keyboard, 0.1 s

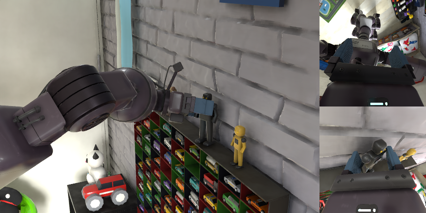R 119 326 929, 98 20 1, 10 -45 -89, 64. L -514 163 895, 0 100 0, 92 0 -38, 94. Camera 732, 0 32 95, 100 1 0

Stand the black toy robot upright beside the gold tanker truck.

R> z14
